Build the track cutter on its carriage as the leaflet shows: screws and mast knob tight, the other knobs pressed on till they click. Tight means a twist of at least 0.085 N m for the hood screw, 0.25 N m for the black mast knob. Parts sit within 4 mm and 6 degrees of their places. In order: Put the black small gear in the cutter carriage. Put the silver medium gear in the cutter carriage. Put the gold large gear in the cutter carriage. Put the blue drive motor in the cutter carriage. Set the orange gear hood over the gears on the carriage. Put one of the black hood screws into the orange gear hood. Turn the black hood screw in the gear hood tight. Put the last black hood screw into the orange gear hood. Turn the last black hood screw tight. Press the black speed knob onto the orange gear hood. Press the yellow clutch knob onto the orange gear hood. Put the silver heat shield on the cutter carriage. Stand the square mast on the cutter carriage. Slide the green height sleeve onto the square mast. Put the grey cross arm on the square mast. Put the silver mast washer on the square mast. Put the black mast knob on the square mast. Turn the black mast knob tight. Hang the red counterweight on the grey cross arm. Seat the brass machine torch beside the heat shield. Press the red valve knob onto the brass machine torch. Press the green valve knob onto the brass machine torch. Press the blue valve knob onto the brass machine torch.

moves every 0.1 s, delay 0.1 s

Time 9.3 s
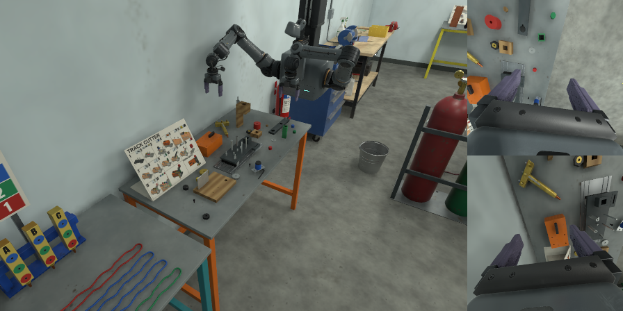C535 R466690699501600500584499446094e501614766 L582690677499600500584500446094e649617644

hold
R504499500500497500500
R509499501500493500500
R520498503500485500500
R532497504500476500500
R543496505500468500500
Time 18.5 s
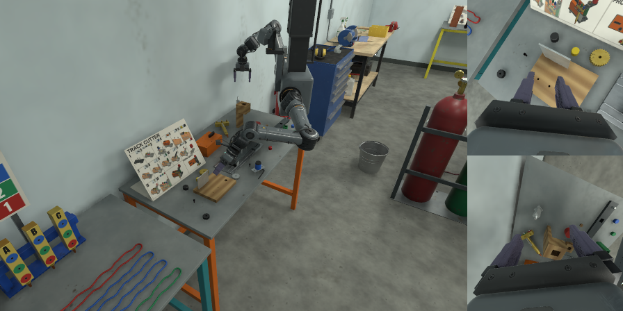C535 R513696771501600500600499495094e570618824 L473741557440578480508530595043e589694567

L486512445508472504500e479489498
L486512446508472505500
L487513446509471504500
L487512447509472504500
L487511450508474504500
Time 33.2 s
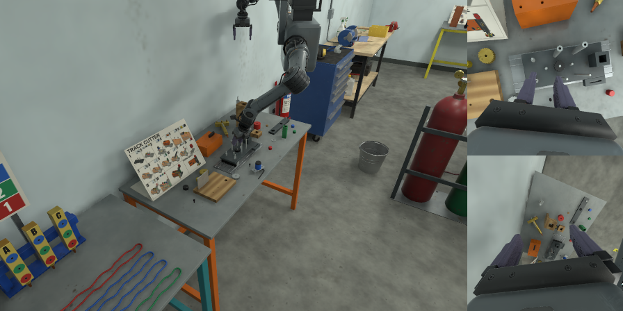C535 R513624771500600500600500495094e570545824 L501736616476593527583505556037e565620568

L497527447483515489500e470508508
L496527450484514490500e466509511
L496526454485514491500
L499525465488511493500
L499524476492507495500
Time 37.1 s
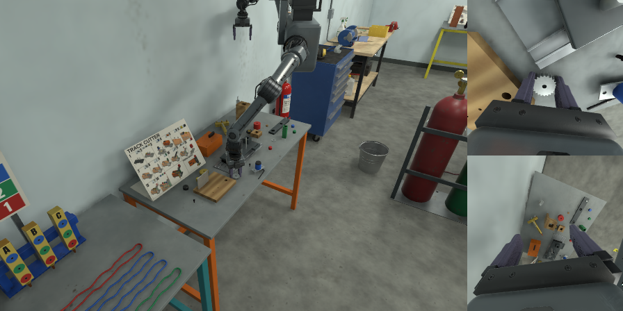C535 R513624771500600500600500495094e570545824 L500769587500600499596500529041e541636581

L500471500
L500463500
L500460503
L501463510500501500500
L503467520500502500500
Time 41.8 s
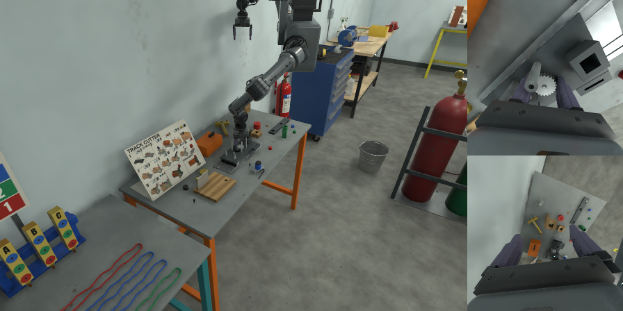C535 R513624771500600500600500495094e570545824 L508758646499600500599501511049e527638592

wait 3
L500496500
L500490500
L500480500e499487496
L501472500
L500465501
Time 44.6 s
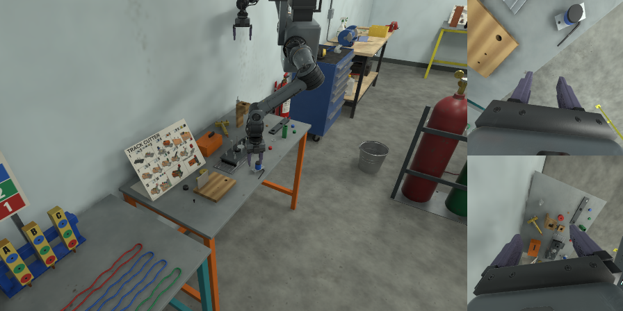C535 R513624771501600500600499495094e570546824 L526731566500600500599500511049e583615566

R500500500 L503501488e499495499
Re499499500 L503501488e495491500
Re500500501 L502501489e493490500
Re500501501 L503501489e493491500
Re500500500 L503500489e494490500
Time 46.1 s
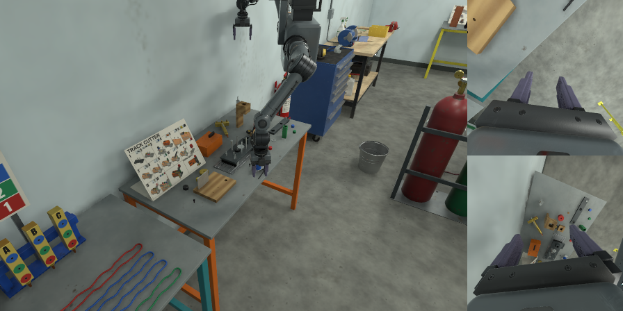C535 R513624771500600500600500495094e569546824 L530734542500600500599500511049e571606567

L501507498e497505500
L500505499e499504500
Le500503500
L500501500
hold
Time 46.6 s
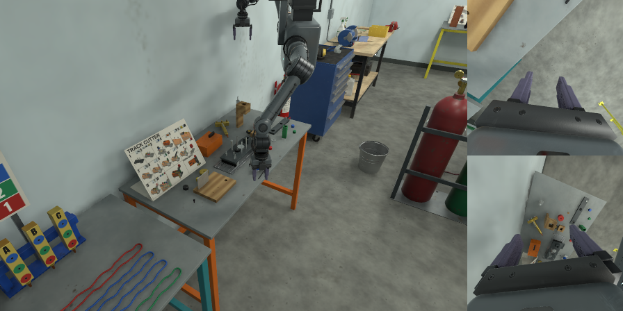C535 R513624771501600500600499495094e570546824 L531737541500600500599500511049e570608567

hold
hold
B500500496
B500500485
B500500471
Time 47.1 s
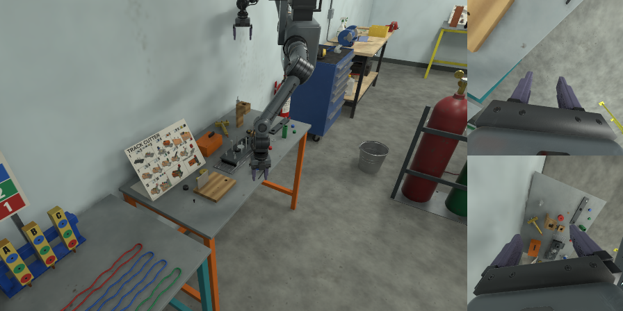C535 R514624772501600500600499493094e572546824 L528737542500600499600500509049e568608568

B500500457
B500500446
L500500501 B500500437
B500500431
B500500428
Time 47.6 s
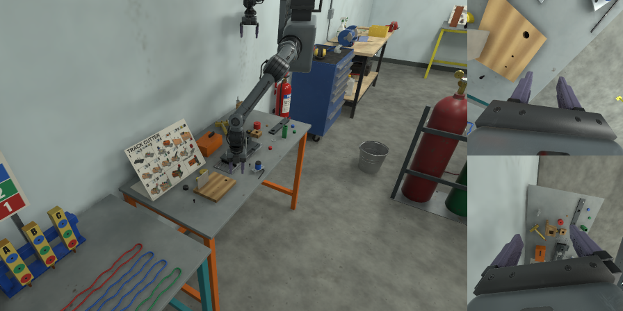C535 R528624788500600500596500472094e596546827 L493737561500600500599500488049e538608577

B500501428
B500501432
B500500439
B500500448
B500500460
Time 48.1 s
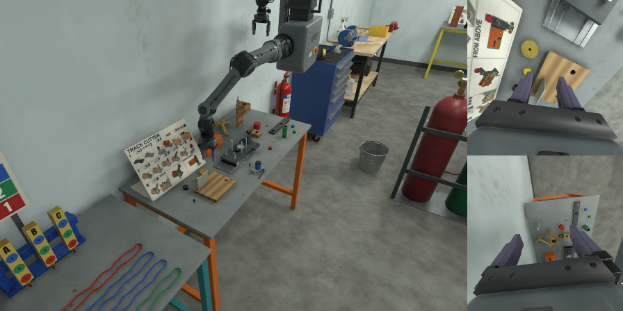C535 R547624801500600500587500451094e620546824 L461737588500600500594500466049e511608591

B500500474
B500500488
hold
hold
hold
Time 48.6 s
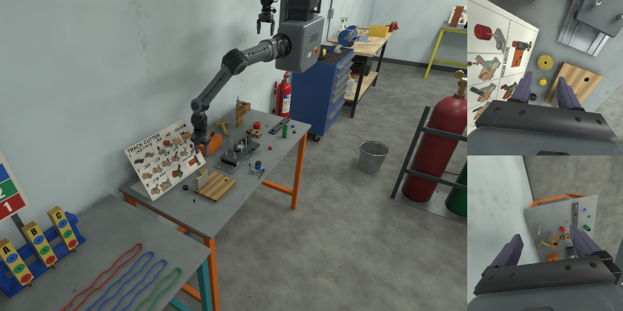C535 R554624804500600500584500445094e629546822 L453737597500600500591500459049e501608599

hold
L500501500500496500500
L500503500500490500500
L500507500500482500500
L500509500500473500514
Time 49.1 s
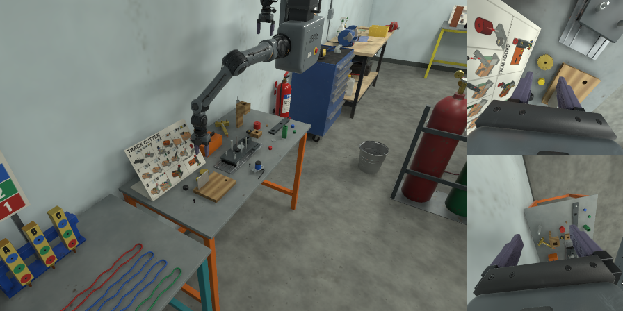C535 R554624804500600500584500445094e629546822 L454738597500600500595500470049e501609599

L500511500500466500500
L500513499500461500500
L500514500500459500500
L500513500500458500500
L500513499500459501500
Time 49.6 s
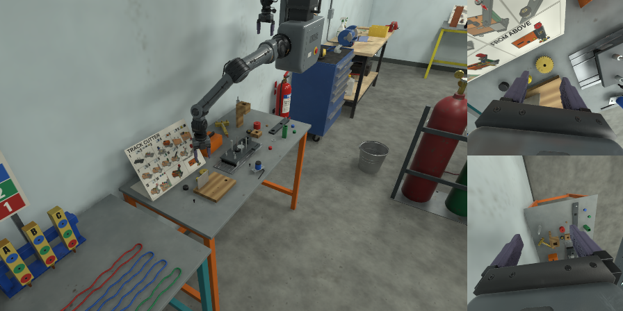C535 R554624804500600500584500445094e629546822 L454745597500600500592500538063e503617598

L500514499500459500500
L500514500500459500500
L500514500499459500500
L500513499499462500500
L500512500500467500500
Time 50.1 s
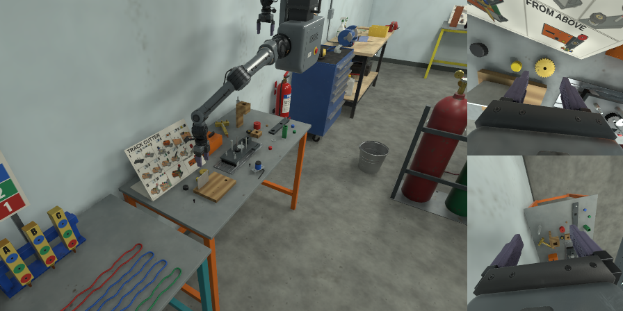C535 R554624804500600500584500445094e629546822 L453752597501600499539500592063e505627598

L500511500500475500500
L500511500500484500500
L500509500500492500500
L500507500
L500505500
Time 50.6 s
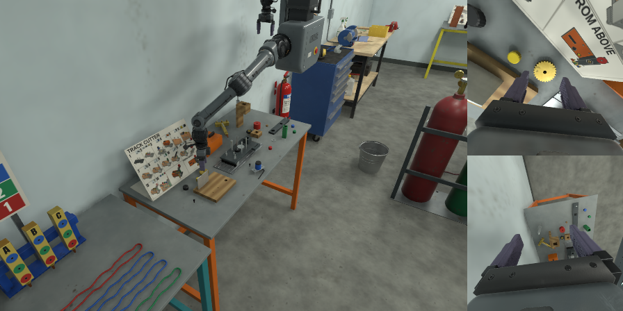C535 R554624804500600500584500445094e629546822 L453758597501600500505500600063e506636599

L501503500
L500501499
hold
L500500500
hold
hold
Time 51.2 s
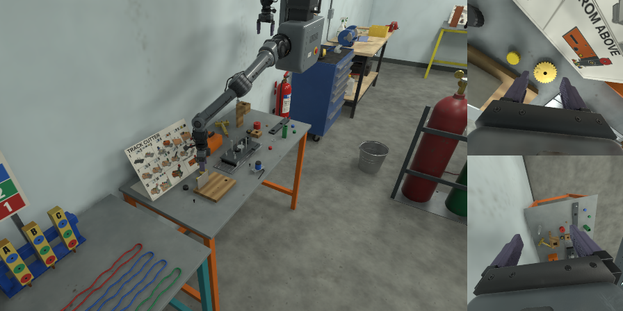C535 R554624804500600500584500445094e629546822 L453759597501600500506500600063e506637600

L500503500
L500506501
L500511501
L500516500
L500517500
L500515500
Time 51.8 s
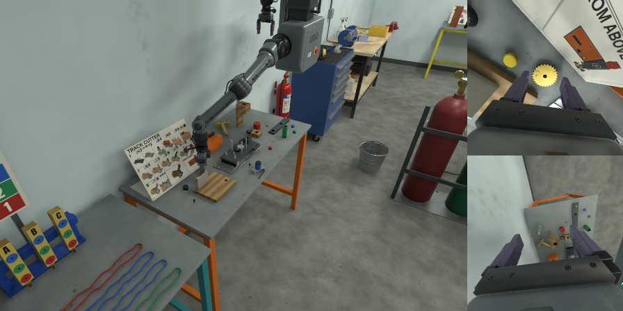C535 R554624804500600500584500445094e629546822 L453764597501600500506500600063e506642602

L500511500499499501500
L500507500
L500503500500500500500
hold
hold
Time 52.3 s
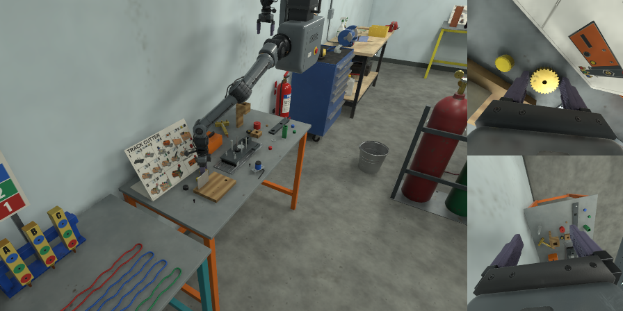C535 R554624804500600500584500445094e629546822 L453769597500600500505500600063e506647604

L501500500500500500460
L500500500500500500460
L500500500500500500460
hold
hold
L500500500500500500460
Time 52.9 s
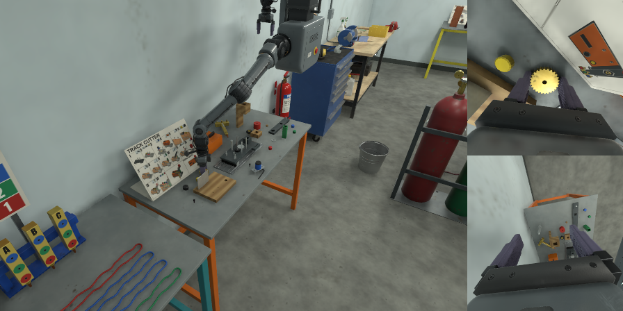C535 R554624804500600500584500445094e629546822 L453769597500600499505501600048e506647604

L500500500500500500490
L500500500500500500490
L500500500500500500490
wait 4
L500499499
L500496499
L499492500
L499489500
L502485502500498500500
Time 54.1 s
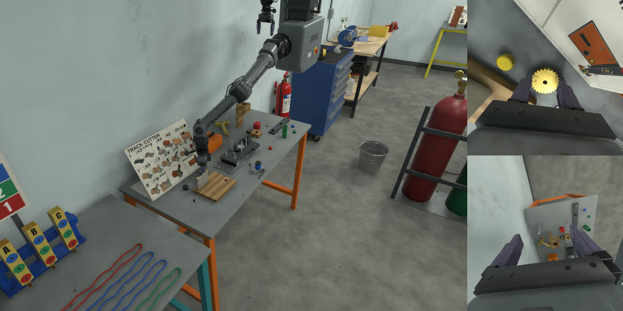C535 R554624804500600500584499445094e629546822 L454768597500600499505501600049e506645603

L507482504500495500500
L514478509500490500500
L521476515500485500500
L529475521501480500500
L534475526501476500500
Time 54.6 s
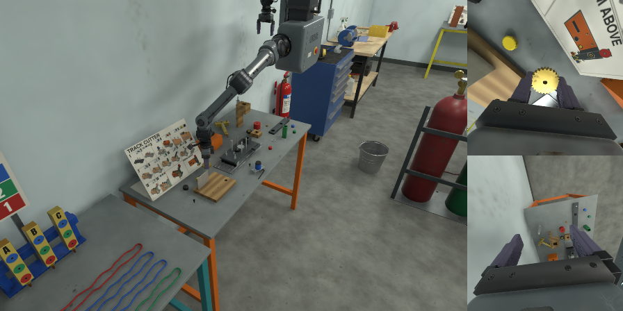C535 R554624804500600500584499445094e629546822 L461756602500600499486501599049e505622597

L538474529501475499500
L540473529501474499500
L540473526501473500500
L538474525500473500500
L536476525500475499500
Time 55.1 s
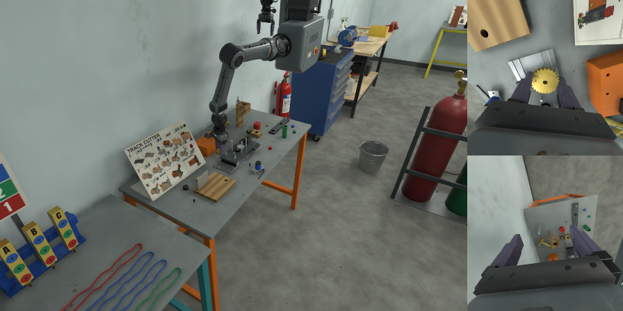C535 R554624804501600500584499445094e629546822 L482742617500600500441500581049e496597605

L534480524501477499500
L527490518500481500500
L519503513500486500500
L511517507500492500500
L505526503500497500500
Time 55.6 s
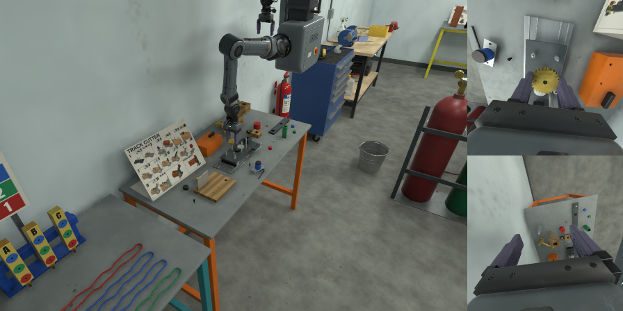C535 R554624804500600500584500445094e629546822 L496737627500600500417500555049e497596604

L501529501
L500527500
L500519500500500500500
L499511499
hold
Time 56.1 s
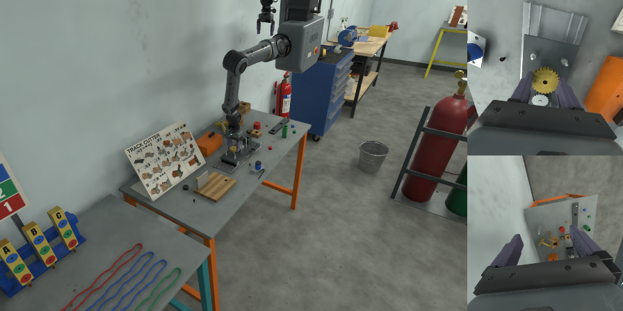C535 R554624804500600500584500445094e629546822 L497750628501600500416500554049e501609599

L499500500
hold
hold
L500500500
L500501500
L500503500
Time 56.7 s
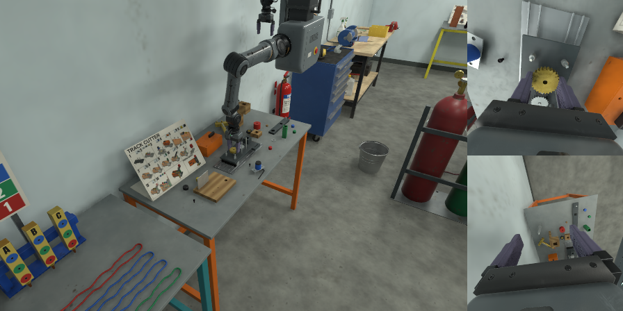C535 R554624804500600500584500445094e629546822 L497751627500600500416500554049e502611598

L499504500
L499504500
L500504500
L500505500
L500505500
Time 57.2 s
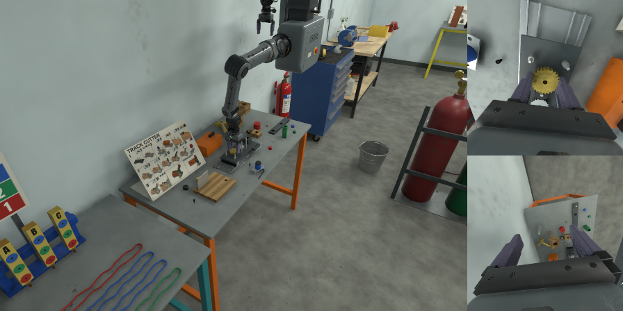C535 R554624804500600500584500445094e629546822 L497754627500600500416500554049e502614598

L500505501
L500505500
L500505500
L500504500
L500503500
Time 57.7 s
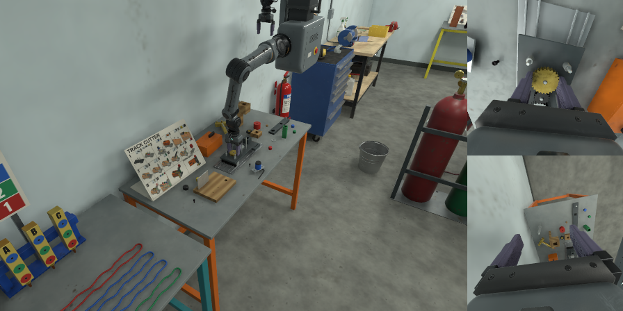C535 R554624804500600500584500445094e629546822 L497757628500600500416500554049e504617597

hold
hold
L500499500
hold
hold
L500500500
L500500500500500500514
L500500500500500500509
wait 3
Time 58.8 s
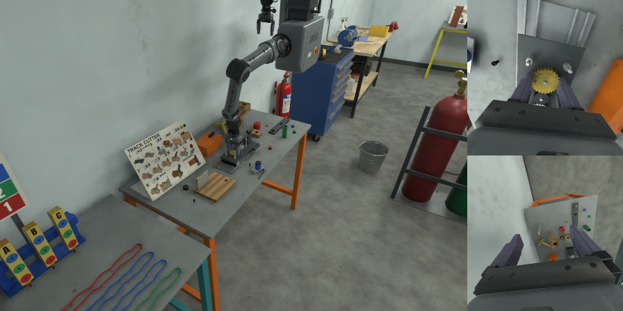C535 R554624804500600500584500445094e629546822 L497757628500600500416500554052e504618597

hold
hold
hold
L500497500
L500492499
L500483499
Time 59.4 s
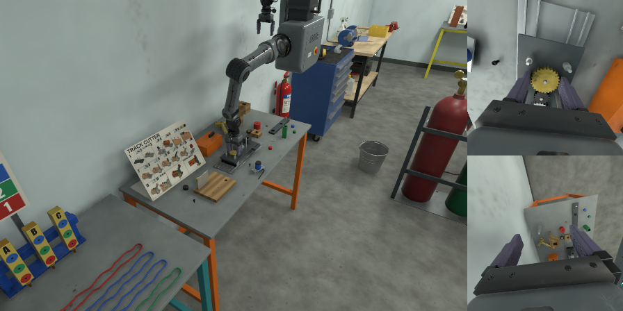C535 R554624804500600500584500445094e629546822 L497756628500600500416500554058e503616597

L500474500
L500465500
L501461499
L504465497500496500500
L510472493500490499500
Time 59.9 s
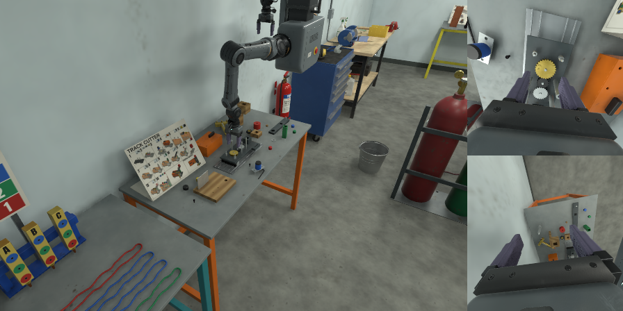C535 R553624804500600500584500445094e629546822 L497739627500600500416500554058e498599602

L519485486501482499500
L526497481501474500490
L533507476500466500500
L537513473500462500500
L540516471500460500500
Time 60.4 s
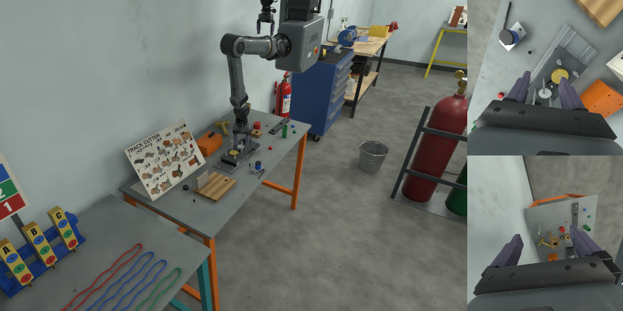C535 R554624804500600500584500445094e629546822 L512737616500600501400500501058e499593603

L540516471500461500500
L536516474500464500500
L532515477500469500500
L523513483500478500500
L515511489500486500500
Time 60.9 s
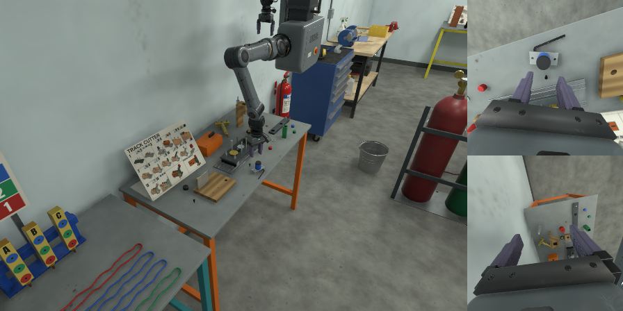C535 R554624804500600500584499445094e629546822 L531745602500600501418501443048e503604598

L507509495500493500500
L503507499
L499505500
L499503501
hold
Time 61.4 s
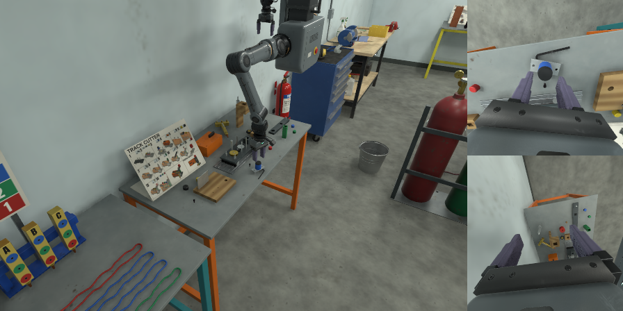C535 R554624804500600500584500445094e629546822 L532748601500600501422501438048e504608596

L500500500
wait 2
L500503500
L500507500
L500513500499499500500
L500517500
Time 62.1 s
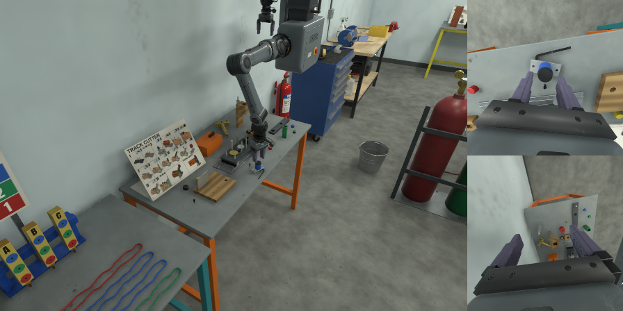C535 R554624804500600500584500445094e629546822 L532751601500600501422501438048e505609596

L501519501
L500518500
L499512500
L499507499
L500503499
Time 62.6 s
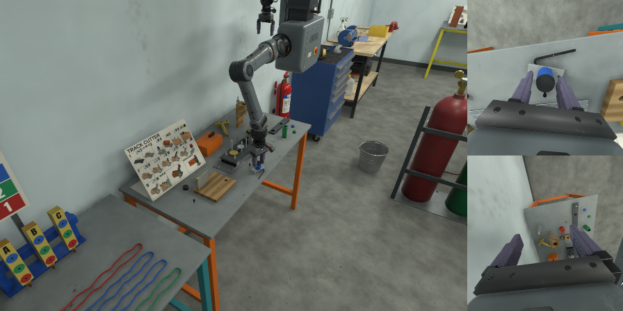C535 R554624804500600500584500445094e629546822 L532759601500600500422500437048e508617594

hold
L500500500500499500460
L500500500500499500460
L500500500500500500460
hold
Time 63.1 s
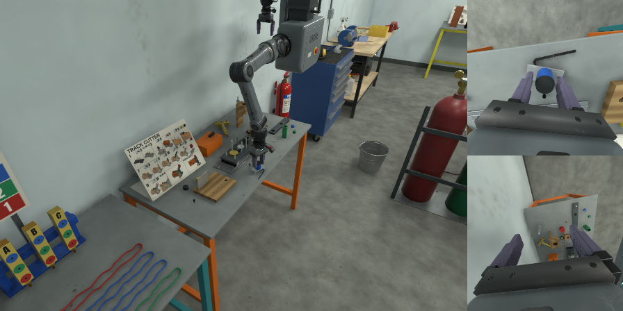C535 R554624804500600500584500445094e629546822 L532760601500600500423500437047e508618594

L500500500500500500461
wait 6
L500496500
L500492500
L500485499
L500479499500501500500
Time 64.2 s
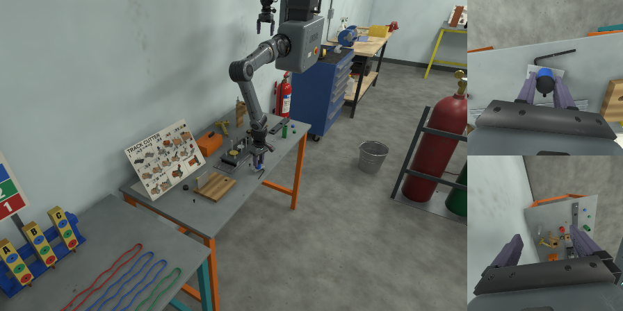C535 R554624804500600500584500445094e629546822 L532758601500600500423500437036e507617594

L496474501500504500500
L490473504500508500500
L481475508500516500500
L472479512500525500500
L462483517501533499500
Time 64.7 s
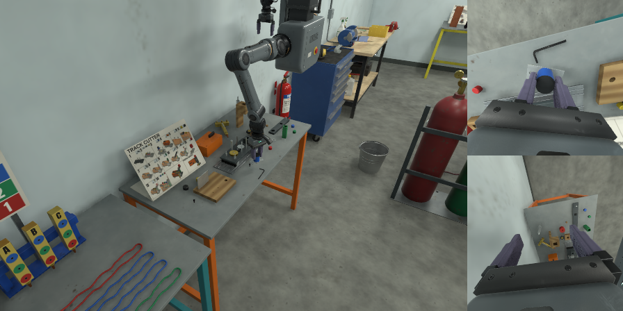C535 R554624804500600500584500445094e629546822 L528745602500600500414500448036e503604598

L456486520501538499500
L453487521500540500500e491481512
L454488521500540501500
L458490519500537500500
L463493516500533500500
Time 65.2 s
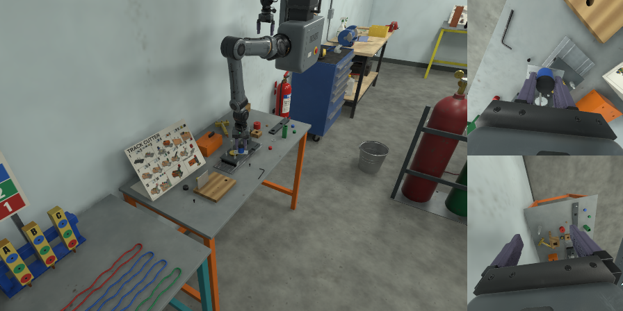C535 R554624804500600500584500445094e629545822 L505737613501600500401501516036e498592604

L473499512500524500500
L483505508500516501500
L492510504500508500500
L497512501500502500500
L499509501
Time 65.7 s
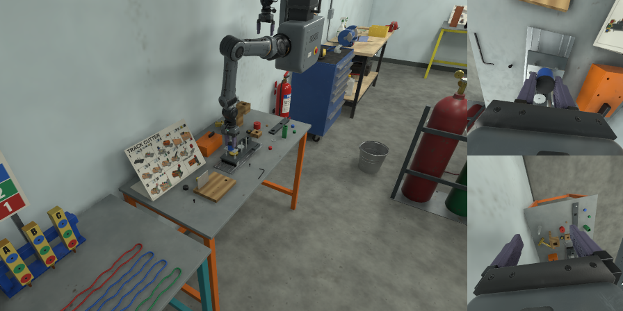C535 R554624804501600500584500445094e629546822 L492739620501600500416501554036e498596603

L500505500
L500502500
hold
hold
hold
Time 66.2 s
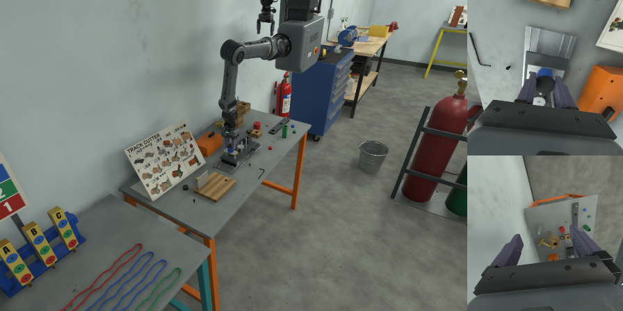C535 R554624804500600500584500445094e629546822 L492741620501600500416501554036e498598603

L500500500500501500500
L499502500501501500500
L499503500501501500500
L499504500501501499500
L499504500
L500504500500501500500
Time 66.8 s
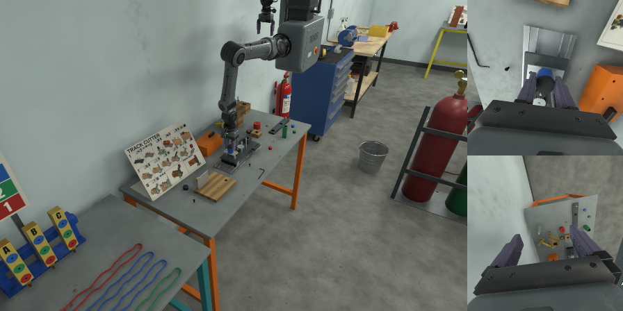C535 R554624804500600500584500445094e629546822 L492743620502600501417501556036e498599602

L500504500
L500505500
L500507500
L500505500
L500504500
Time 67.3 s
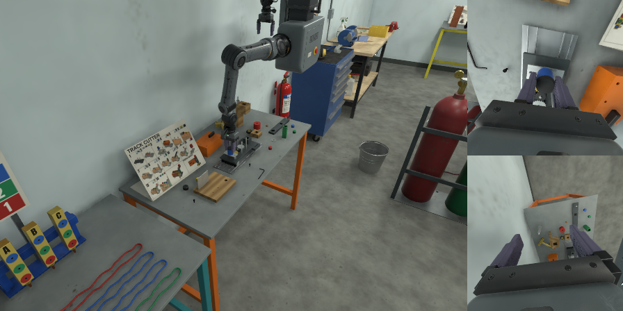C535 R554624804500600500584499445094e629546822 L492746620501600501417500556036e499603601

L500504500
L500503500
hold
hold
L500500500
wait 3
L500500500500500500514
L500500500500500500509
hold
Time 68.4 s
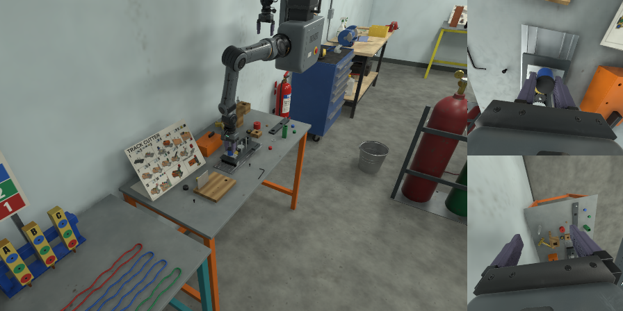C535 R554624804500600500584500445094e629546822 L492747620501600501417500556036e500604600

hold
hold
hold
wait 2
L500498500
L500494500
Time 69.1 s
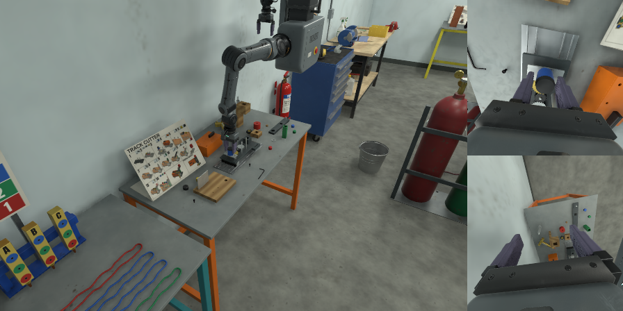C535 R554624804500600500584500445094e629546822 L492747620501600501417500556045e500604600

L500487500
L500480500
L498476503
L494476508
L488482518
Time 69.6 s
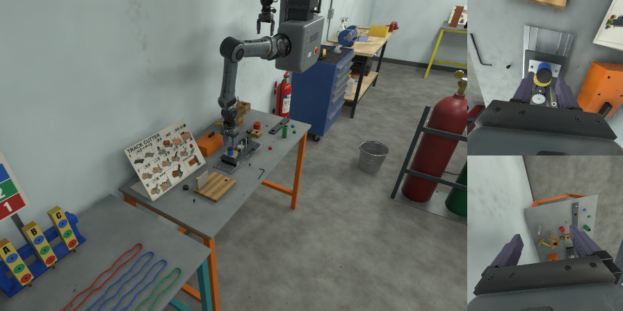C535 R554624804500600500584500445094e629546822 L491738621501600501417500556045e498595604

L482490527500499500483
L475497537500498500500
L472501542500498500500
L473502540500498500500
L475502537499498500500
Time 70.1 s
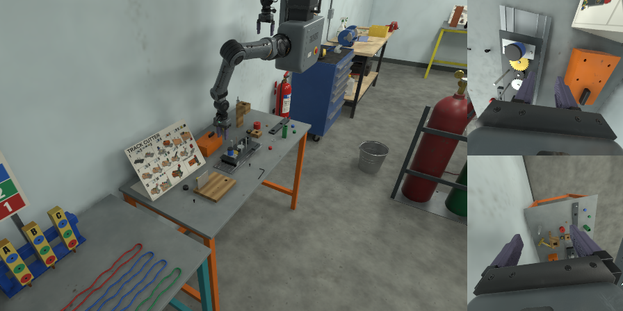C535 R554624804500600500584500445094e629546822 L479734639501600501416500554034e498598603

L475502534499498500500
L476502533500498500500
L477502534
L477503536499499500500e494555524
L477504535e482533529
